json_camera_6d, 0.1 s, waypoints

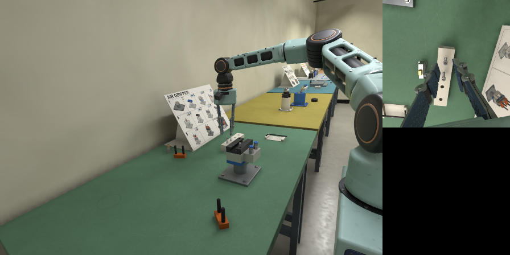R 161 9 940, 8 95 30, -97 0 26, 30. Base. Camera 400, -8 -95 -30
{"arm": {"position": [0.161, 0.009, 0.940], "rotation": [-0.247, 0.309, -0.918, -0.966, 0.002, 0.260], "gripper": 0.030}, "base": [0.000, 0.000, 0.000]}

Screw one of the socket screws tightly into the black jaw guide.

{"arm": {"position": [0.161, 0.019, 0.942], "rotation": [-0.252, 0.312, -0.916, -0.964, 0.000, 0.265], "gripper": 0.030}, "base": [0.000, 0.000, 0.000]}
